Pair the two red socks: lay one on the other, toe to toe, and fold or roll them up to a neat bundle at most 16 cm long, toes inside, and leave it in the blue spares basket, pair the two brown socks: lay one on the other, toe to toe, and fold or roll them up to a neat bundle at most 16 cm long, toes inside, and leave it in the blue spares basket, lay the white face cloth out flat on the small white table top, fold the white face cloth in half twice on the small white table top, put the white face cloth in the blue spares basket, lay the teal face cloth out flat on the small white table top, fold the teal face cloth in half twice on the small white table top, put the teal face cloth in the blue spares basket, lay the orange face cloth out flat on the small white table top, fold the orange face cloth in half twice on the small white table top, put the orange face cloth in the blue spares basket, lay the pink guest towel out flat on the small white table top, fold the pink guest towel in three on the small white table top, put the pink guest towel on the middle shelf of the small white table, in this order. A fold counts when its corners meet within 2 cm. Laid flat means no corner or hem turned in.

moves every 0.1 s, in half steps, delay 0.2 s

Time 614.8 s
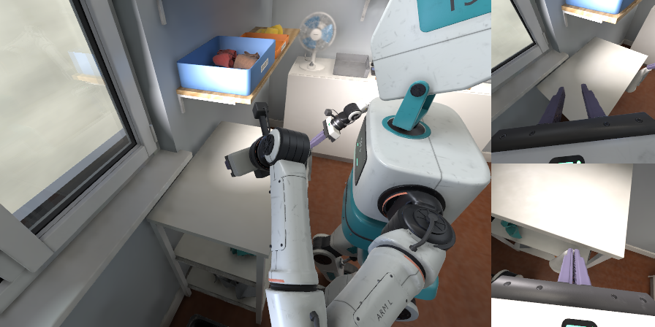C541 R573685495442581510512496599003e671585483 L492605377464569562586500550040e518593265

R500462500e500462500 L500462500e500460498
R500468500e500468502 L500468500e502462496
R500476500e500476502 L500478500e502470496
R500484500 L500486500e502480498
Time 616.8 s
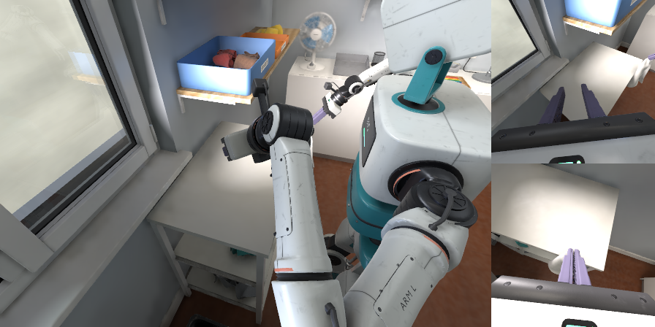C541 R566655497443581510511496599003e668562482 L492595376465569564588500548040e521583262

R466414513498496502500 L499512492504506500500
R463414510 L497516494504504502500
R459414504500498502500 L499520492504506502500
R458416500502496504500 L499522490504506502500
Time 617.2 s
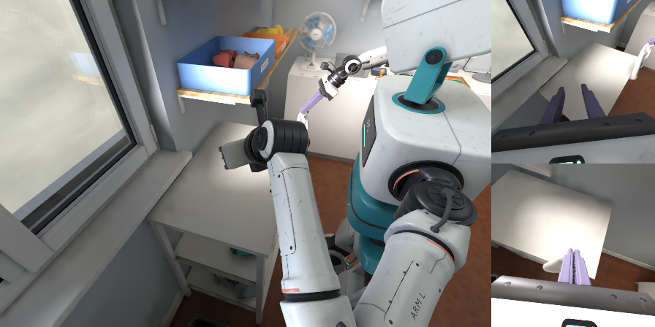C541 R559636499442581508508496600003e670561480 L491598374467567566589500545040e525585258

R456418493 L501522490504508500500
R455422485500496504500 L501522492504508500500
R448426474499496506500 L497526490506508503500
R443428468499496506500e453524543 L499530488506508503500
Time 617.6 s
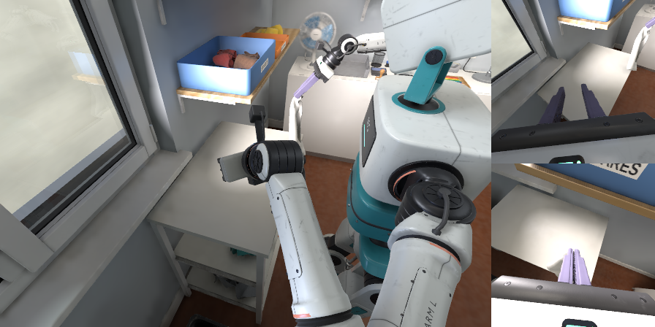C541 R550617499441580507506496600003e666563484 L491603372469565570591500540040e530587254

R444430462499496506500e443532548 L499532488506508503500
R446434458499494506500 L501532490508508503500
R456450461 L501526492506508501500
R465466466502496504500e444526530 L501520494504506500500
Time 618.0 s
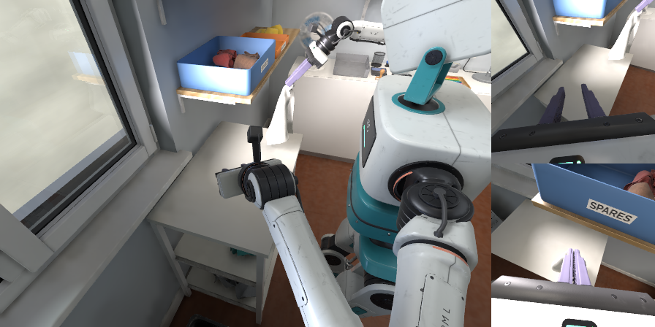C541 R539601493438578505503496600003e656568494 L491609369473561574594500535040e536588249

R471474469e475476505 L500518496504506502500
R472472465500496504500e491432487 L503520494504506502500
R463466448500494504500e488408477 L501524492506506501500
R457464431500492504500e475404471 L499528492508508501500
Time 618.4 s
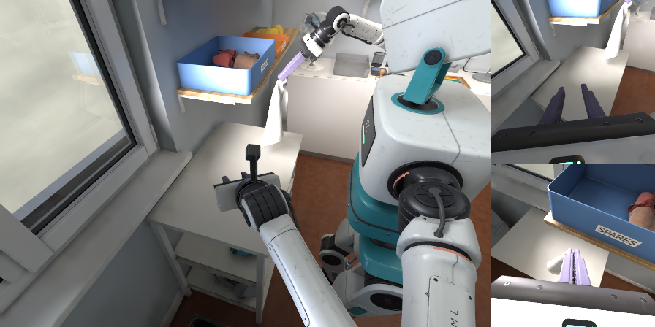C541 R531593485436577504501496600003e645571500 L491614368476558578595500530040e541588247

R454468419500492504500e465412468 L499534492506510501500
R455472415499490506500e461424468 L497534492506510503500
R457482415497490506500 L499532494508510503500
R459490415498490504500 L503532494508510501500
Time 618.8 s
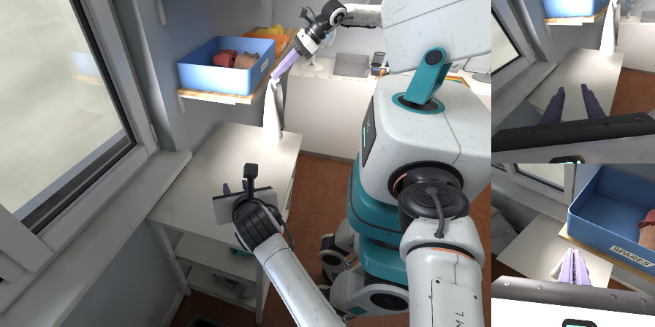C541 R522586471435576502497495600003e639549493 L491621366480554582597499524040e544588246

R459498411498490504500 L504534498506510501500
R457500409500488504500 L504534500506510503500
R457498409500488504500e434470477 L504534502508510503500
R459494413498488504500e430492495 L506532505508510501500
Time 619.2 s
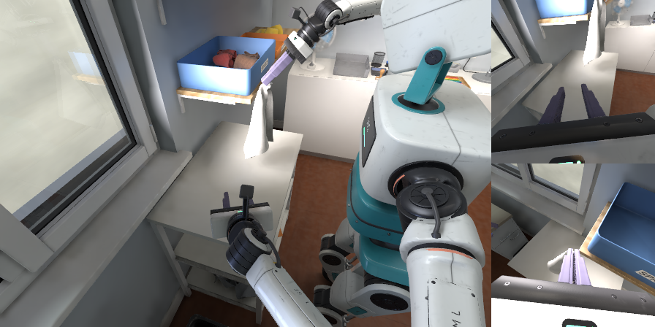C541 R512584452434575497490496599003e628534485 L492628365486549586599499516040e544589245

R469496430498490502500e442500500 L503526506504510500500
R481496452500492502500e460504500 L502518504502506500500
R493496475e482504502 L502508502502502500500
R499498494
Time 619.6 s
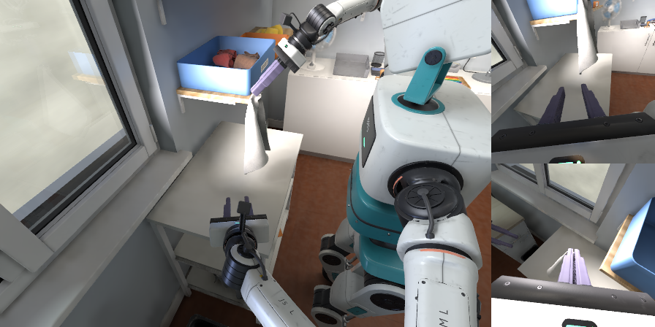C541 R504584434433574491482496598003e614530482 L492635366493544589600499509040e542592247

hold
hold
hold
hold
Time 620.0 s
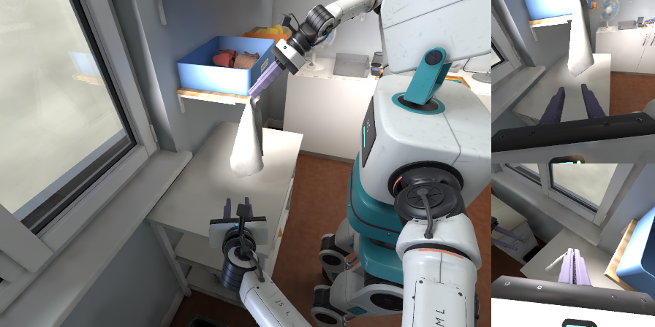C541 R503584431433573490481496598003e611530482 L493636366493544590600499508040e541592247

hold
hold
hold
hold
